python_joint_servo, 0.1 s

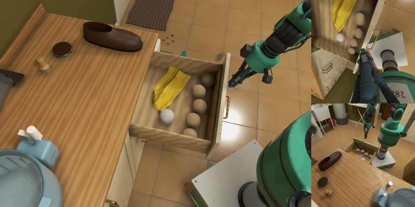R joints 8 -6 43 128 69 20 -90, 420 39 249, 16 30 -94, 29 -93 -24, 2. Torso joints 173. Camera 105 608 1062, 42 -28 -86, -52 -85 2
arm.servo_j([0.142, -0.102, 0.748, 2.240, 1.201, 0.347, -1.576])
arm.gripper.move(0.002)
torso.move(0.173)

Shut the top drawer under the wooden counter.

arm.servo_j([0.286, -0.228, 0.969, 2.179, 1.347, 0.414, -1.867])
arm.gripper.move(0.000)
